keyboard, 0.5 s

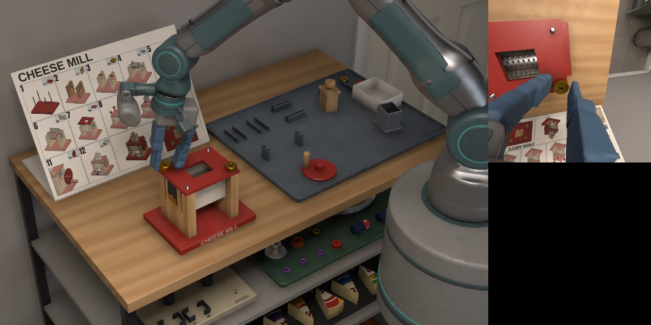R -171 1005 1375, -19 98 -5, -95 -19 -26, 31. Base. Camera 1165, 0 59 81, 100 -1 0

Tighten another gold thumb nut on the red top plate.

> d2 r1 s4 k1 q19 j3
